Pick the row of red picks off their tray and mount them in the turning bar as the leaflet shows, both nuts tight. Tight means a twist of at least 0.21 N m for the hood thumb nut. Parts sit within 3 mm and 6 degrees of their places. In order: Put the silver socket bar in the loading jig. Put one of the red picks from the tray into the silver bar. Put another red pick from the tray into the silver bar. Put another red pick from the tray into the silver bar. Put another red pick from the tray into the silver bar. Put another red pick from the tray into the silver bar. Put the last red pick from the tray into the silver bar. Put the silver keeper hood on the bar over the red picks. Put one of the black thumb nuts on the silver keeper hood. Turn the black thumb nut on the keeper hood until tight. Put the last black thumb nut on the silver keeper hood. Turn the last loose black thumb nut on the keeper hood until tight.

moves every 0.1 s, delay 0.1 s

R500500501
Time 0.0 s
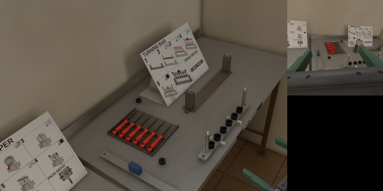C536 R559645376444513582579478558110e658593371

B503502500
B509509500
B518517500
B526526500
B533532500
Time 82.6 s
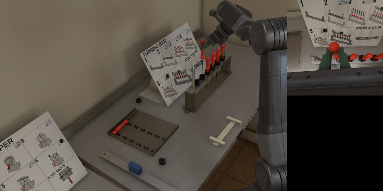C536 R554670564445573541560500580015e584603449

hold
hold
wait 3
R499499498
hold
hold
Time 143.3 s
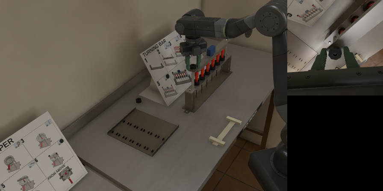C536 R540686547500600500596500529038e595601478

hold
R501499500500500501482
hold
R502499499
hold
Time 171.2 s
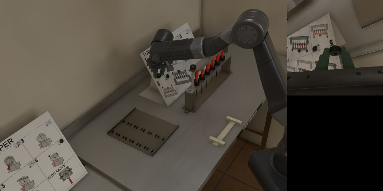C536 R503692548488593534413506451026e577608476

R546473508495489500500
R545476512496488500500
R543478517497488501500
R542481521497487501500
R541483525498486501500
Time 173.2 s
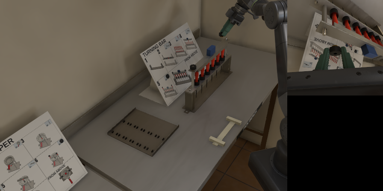C536 R587677610446584497502498400026e617616517

R512503509502495503500
R503500502
hold
hold
R500500499
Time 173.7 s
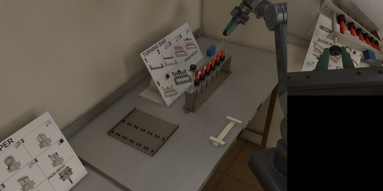C536 R592678614443582495508500400026e620621523

hold
hold
R499500499
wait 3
R503500498
R505501498
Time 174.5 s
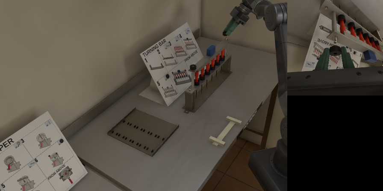C536 R592679614443582495508500400026e620621524

R504500498
hold
hold
R500500499
hold
R500502499
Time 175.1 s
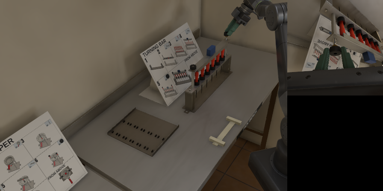C536 R593679614443582495508500400026e621621523

R500504499
R500506499
R500506499
R500506499
R500507499
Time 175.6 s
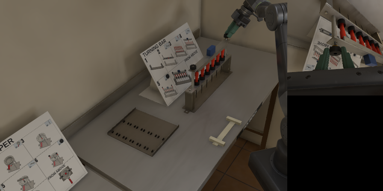C536 R593682614443582496508500400026e621622524

R500505499
hold
hold
R500501499500500500514
R500501499500500500512
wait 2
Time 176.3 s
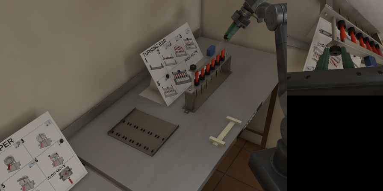C536 R593684614443582495508500400028e621622524

hold
hold
R499499499500500496500
R499500499501500490500
R498501499501500485500
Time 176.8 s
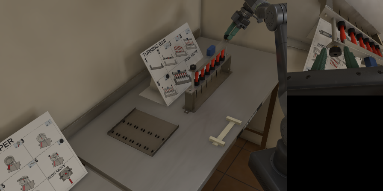C536 R593684614445583495508500400038e620622524

R498502499501500484500
R499503499501500484500
R499502499502500484500
R499501499502500484500
R500500499501500484500
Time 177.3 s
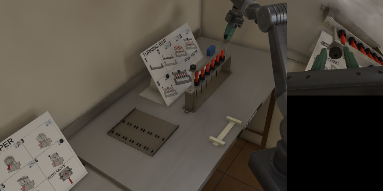C536 R592685614471596498508500400038e612622523

R500501499501500484500
R499501499501500484500
R499500499501495488500
R500499499501488494500
R501499498500478499500
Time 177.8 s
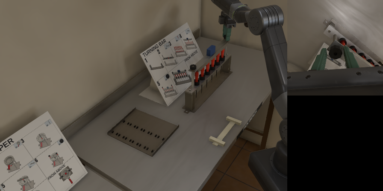C536 R592686614499600500511500401038e604623523

R501499498500467500500
R501500499500460500500
R500500499500458500500
R500499499500468500500
R500499499500485500500
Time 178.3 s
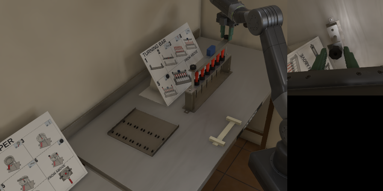C536 R592686614500600500568500426038e604623522

hold
hold
R501499499500501501482
hold
hold
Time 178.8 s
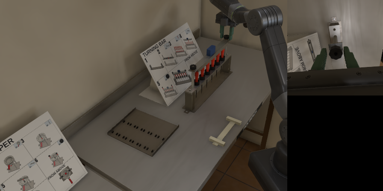C536 R592686614500600500577500436038e604623522

hold
hold
hold
R500500499500504500500
R500500499500511500490
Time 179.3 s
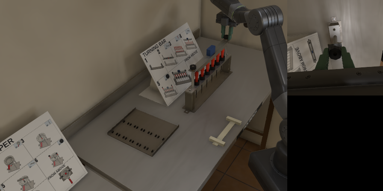C536 R592686614499600500576500436027e604623522

R500501499500524500500
R499501499500540499500
R499500500500550499500
R500500499500553500500
R500500499500553500500
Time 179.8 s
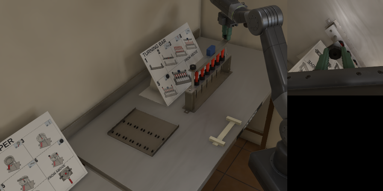C536 R592686614500600500529500404026e604624523

R500500499500553500500
R500500499500553500500
R500500499500553500500
R500500499500553500500
R500500499500553500500
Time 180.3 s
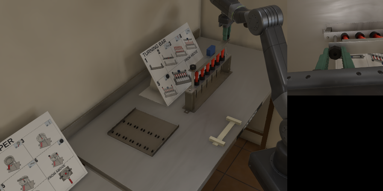C536 R592686614500600500434500425026e604623522

R500500499500553501500
R500500499500553501500
R500500499500553501500
R499500499500553501500
R499500499500553501500
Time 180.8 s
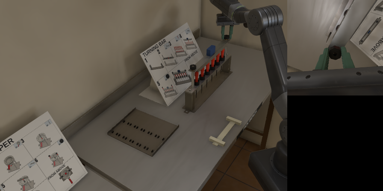C536 R592686614501600500401501517026e604623522

R499500499500552501500
R499500499500552501500
R499500499500553501500
R499500500500553501500
R499500500501553501500
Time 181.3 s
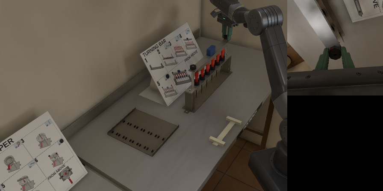C536 R593686614501600500462501593026e604624523

R499500500501553501500
R499500500501553501500
R499499500501553500500
R499499500501553500500
R499499499501540500500
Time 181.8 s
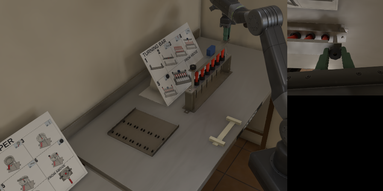C536 R592686614500600499559501581026e604624523

R500499499501519500500
hold
hold
R499499500501500500514
R499499500501500500512
hold
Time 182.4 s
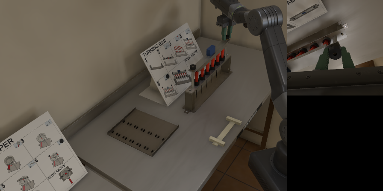C536 R592686614500600499584500554026e604624523

hold
R501499499501498500500
R501499498500492500500
R501499499500483500500
R500499499500467500500
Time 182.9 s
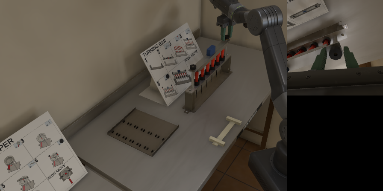C536 R592686614500600499579500561038e604624523

R500499499500453500500
R500499499500448501500
R501499499500447501500
R501499499500447500500
R500499499500446500500
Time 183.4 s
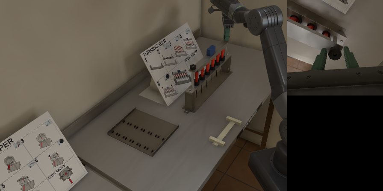C536 R592686614500600500500500600038e604624523

R500500499500446500500
R500500499500447500500
R500499499500447500500
R500499499500446500500
R501499499500446500500
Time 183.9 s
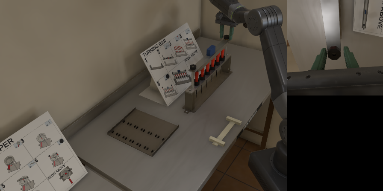C536 R592686615500600500414500552038e604624523

R501499499500447500500
R501500499500447500500
R500500499500446500500
R500499499500446500500
R500499499500447500500
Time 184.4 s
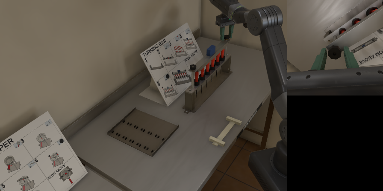C536 R592686615500600500412500453038e604624523

R501499499500447500500
R501499499500446500500
R501499499500446500500
R500499499500447500500
R500499499500447500500
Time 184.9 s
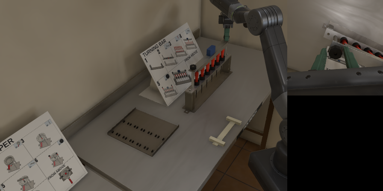C536 R592686614500600500495500400038e604624523

R500499498500446500500
R501499498500446500500
R501499499500447500500
R500499500500447501500
R500500499500450501500
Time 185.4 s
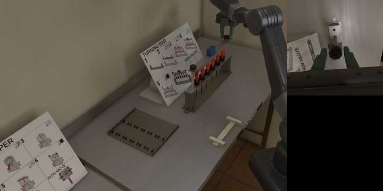C536 R592686614500600500583500444038e604624523

R501500499500469500500
R500499499
R500499499501499500500
R500499499501500500482
R500499499500500500500
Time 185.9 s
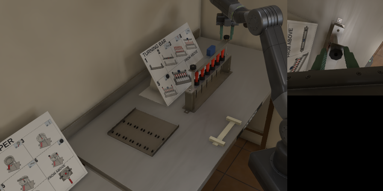C536 R592686614500600500598500479038e604623522

hold
hold
hold
hold
hold
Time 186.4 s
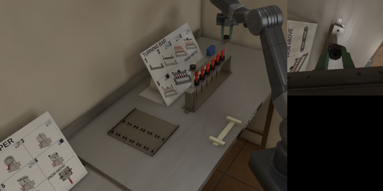C536 R592686614500600500598500479027e604624523

hold
R500499499500501500500
R500500499500508500490
R500500499500517500500
R500500499500533500500
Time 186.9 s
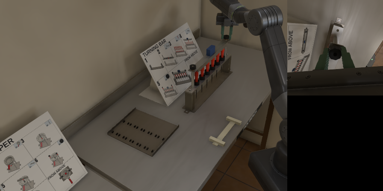C536 R592686614500600500595500470027e604624523

R500500499500547500500
R500500499500552500500
R500500499500553501500
R500500499500554501500
R500500499500554501500
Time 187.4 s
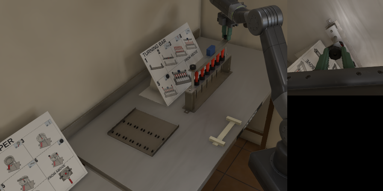C536 R592686614501600500535500406026e604623522

R499500499500553501500
R499500499500553501500
R499500499500554501500
R499500499500554501500
R499500499500554501500
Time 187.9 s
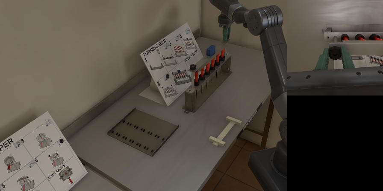C536 R592686614501600500438501422026e604623522

R499500499500554501500
R499500500501553501500
R499500500501553501500
R499499500501554501500
R500499500501554501500
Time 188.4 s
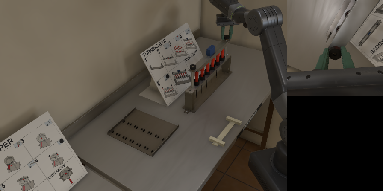C536 R592686614501600500401501513026e604624523

R500499500501554501500
R500499500501553501500
R500499500501553501500
R500499500501554500500
R499499500501554500500
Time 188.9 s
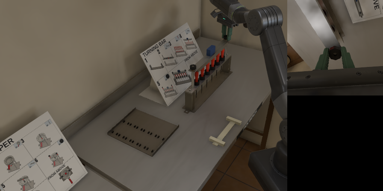C536 R592687614500600499460501592026e604624523

R499499499501554500500
R500499499501554500500
R500499499501553500500
R500499499501553500500
R500499499501550500500
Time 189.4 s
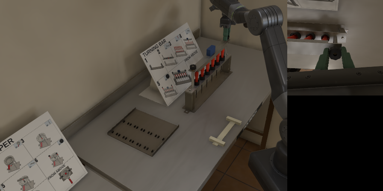C536 R592687614500600499558501581026e604624523

R499499499500531500500
R499499499500511500500
hold
hold
R500499499500499500514
R500499499500499500512
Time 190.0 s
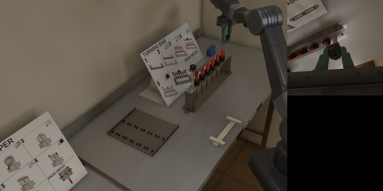C536 R592687614500600500585500553026e604624523

hold
hold
hold
hold
R500499499500499500500
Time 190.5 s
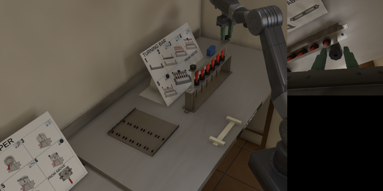C536 R592686614500600499584500554038e604624523

R500499499500492500500
R500499499501483500500
R501499499501467500500
R501499499500453500500
R501500499500448500500
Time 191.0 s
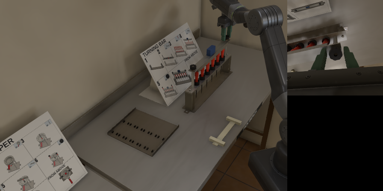C536 R592686614500600500565500576038e604623522

R500500499500447500500
R500499499500447500500
R500499499500446500500
R501499499500446500500
R501499498500447500500
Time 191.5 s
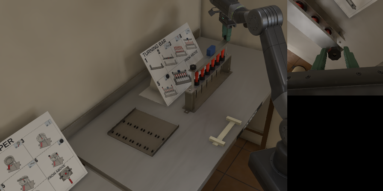C536 R592687615500600500470500595038e604623522

R500499499500447500500
R500499499500446500500
R500499499500446500500
R501499499500447500500
R501499499500447500500
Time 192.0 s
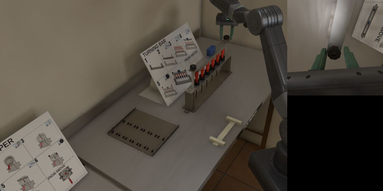C536 R592686615500600500403500523038e604623522

R500500499500446500500
R500499499500446500500
R500499499500447500500
R501499499500447500500
R501500499500446500500
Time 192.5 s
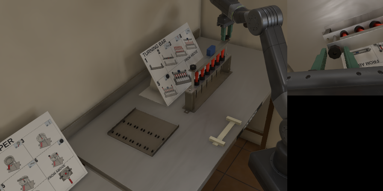C536 R592686614500600500430500429038e604624523

R500500499500446500500
R500499499501447500500
R500499499501447500500
R500499499500446500500
R500499499500446500500
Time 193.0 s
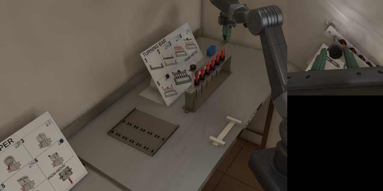C536 R592686614500600500525500403038e604623522

R500499499500447500500
R501499499500447500500
R501500499500450500500
R501500499500469500500
R500499499
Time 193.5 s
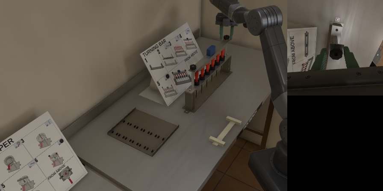C536 R592687614500600500595500470038e604624523

hold
R500499499500500500482
hold
hold
hold
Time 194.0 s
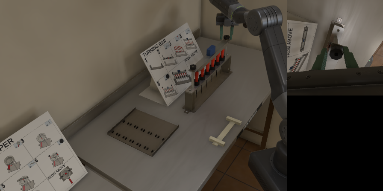C536 R592686615500600499598499479028e604624523

hold
hold
R500499499500501501500
R500500499500508501490
R500500499500517500500
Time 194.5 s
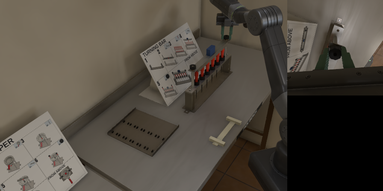C536 R592686614500600500597500476027e604624523

R500500499500533500500
R500500499500547500500
R500500499500552500500
R500500499500553500500
R500500499500553501500
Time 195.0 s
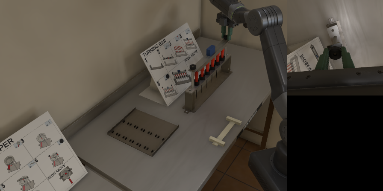C536 R592687614501600500553500415026e604624523

R499500499500554501500
R499500499500554501500
R499500499500553501500
R499500499500553501500
R499500499500554501500
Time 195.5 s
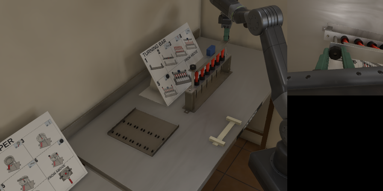C536 R592687614501600500455500411026e604624523

R499500499500554501500
R499500499500553501500
R499500499500553501500
R499500499500554501500
R499500499500554501500
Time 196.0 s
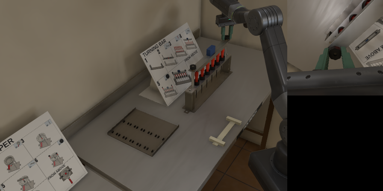C536 R592687614501600500400501492026e604624523

R500500500500554501500
R499500500500553501500
R499500500501553501500
R499500499501554501500
R499499499501554501500
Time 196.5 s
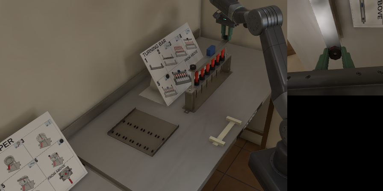C536 R592687614501600500442501581026e604624523

R499499500500553500500
R499499500500553500500
R500499499501554500500
R500499499501554501500
R500499499501554500500
